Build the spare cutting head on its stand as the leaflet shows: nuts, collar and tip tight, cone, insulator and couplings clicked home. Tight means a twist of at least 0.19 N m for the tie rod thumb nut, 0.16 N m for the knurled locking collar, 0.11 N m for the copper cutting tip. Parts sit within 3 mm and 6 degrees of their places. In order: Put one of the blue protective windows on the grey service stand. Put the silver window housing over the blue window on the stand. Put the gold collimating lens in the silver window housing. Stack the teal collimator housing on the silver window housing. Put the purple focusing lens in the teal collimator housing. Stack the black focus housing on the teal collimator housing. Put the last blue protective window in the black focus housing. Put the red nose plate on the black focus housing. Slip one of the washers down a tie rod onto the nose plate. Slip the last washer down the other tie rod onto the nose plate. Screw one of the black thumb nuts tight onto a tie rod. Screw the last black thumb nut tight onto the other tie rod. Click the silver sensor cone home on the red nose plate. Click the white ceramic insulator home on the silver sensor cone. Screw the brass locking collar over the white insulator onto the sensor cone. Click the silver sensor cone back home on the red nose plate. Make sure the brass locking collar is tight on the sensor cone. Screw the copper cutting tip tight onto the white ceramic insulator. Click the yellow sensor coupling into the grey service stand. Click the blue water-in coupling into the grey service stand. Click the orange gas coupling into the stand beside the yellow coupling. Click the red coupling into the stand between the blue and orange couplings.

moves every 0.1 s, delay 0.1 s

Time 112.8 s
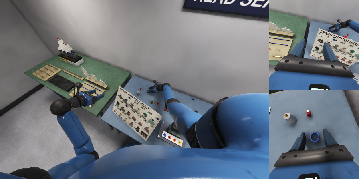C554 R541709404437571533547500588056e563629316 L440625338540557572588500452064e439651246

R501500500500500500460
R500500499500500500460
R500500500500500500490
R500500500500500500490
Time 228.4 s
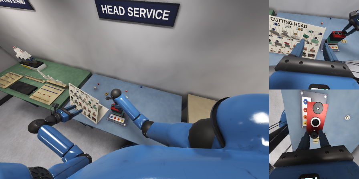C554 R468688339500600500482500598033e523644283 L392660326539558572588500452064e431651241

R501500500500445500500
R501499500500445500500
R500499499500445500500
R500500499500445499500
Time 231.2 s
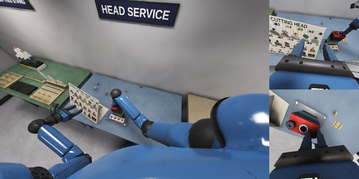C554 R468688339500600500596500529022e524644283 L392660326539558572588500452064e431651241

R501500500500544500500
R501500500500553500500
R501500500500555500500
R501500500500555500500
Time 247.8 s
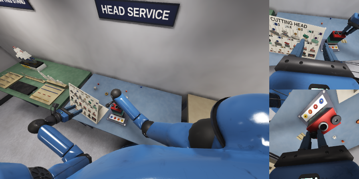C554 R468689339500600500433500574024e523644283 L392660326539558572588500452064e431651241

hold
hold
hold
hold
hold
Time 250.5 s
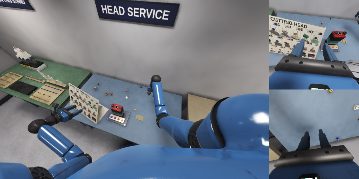C554 R548689368499600501408499540033e550647287 L392660326539558572588500452064e431651241

R533514451500495499500
R529515452499495500500
R521515461499496500500
R513514474
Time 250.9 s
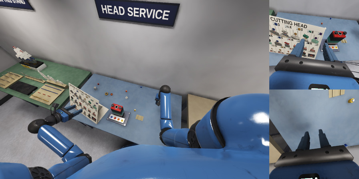C554 R561696347499600501405499532033e551651267 L392660326539558572588500452064e431651241

R506508487
R502503496
hold
hold
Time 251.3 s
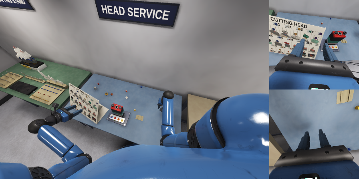C554 R564699342499600500405499531033e551652264 L392660326539558572588500452064e431651241

hold
B500503497
B501508493
B502514489
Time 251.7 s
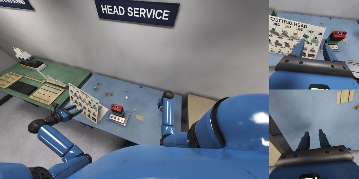C554 R563699342499600500405499532033e550652264 L391660326539558572588500452064e430651241

B503520484
B504526479
B505531475
B505536471
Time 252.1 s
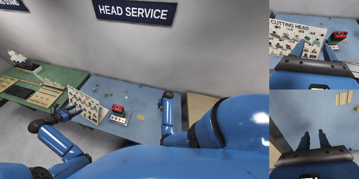C554 R564699342499600500405499532033e549652263 L391660326539558572588500452064e429651241

B506540467
B507545463
B508548460
B509552457
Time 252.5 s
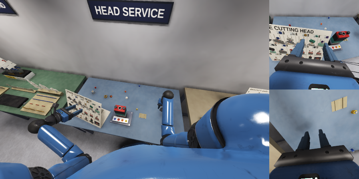C553 R564699342499600500405499532033e550652264 L391660326539558572588500452064e430651241

B509555455
B509558453
B510560451
B511562449
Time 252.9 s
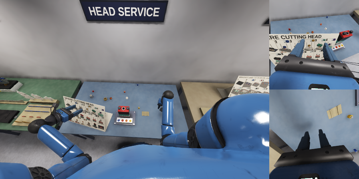C554 R564699342499600500405499532033e548652263 L391660326539558572588500452064e428651242

B511562448
B511563448
B511563448
B511562449
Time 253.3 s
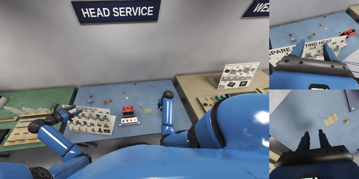C553 R564699342500600500405499532033e548652263 L392660326539558572588500452064e428651242

B511561450
B510560451
B510558452
B509555455
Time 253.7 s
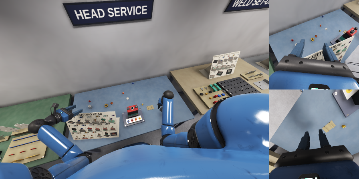C554 R564699342500600500405500532033e549652263 L392660326539558572588500452064e428651242

B508551458
B508548460
B508544463
B506539468
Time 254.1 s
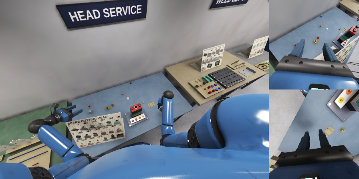C553 R564699342500600500405500532033e551652264 L392660326540558572588500452064e431651241

B505535472
B504530475
B503525479
B502519485
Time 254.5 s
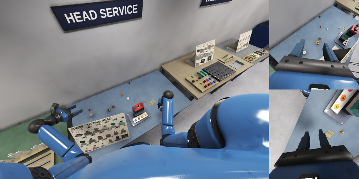C554 R564699342500600500405500532033e551652264 L392660326540558572588500452064e431651241

B502513489
B501507494
hold
hold
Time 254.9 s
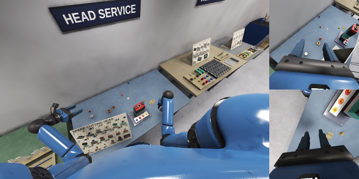C554 R564699342500600500405500532033e552652264 L392660326540558572588500452064e432651241

hold
hold
hold
hold
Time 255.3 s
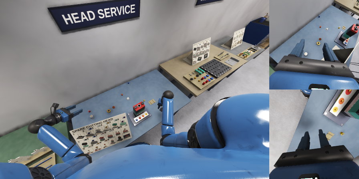C554 R564699342500600500405499532033e551652264 L391660326539558572588500452064e431651241

hold
hold
hold
L495495500
